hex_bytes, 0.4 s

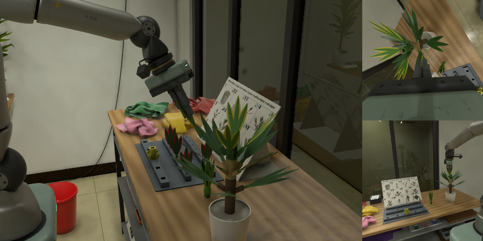R 10 335 911, 45 88 -14, -83 47 29, 2. Base. Camera 703, -1 37 93, 100 2 0

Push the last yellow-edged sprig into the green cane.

8A76629128AB7B9745FFF800800800
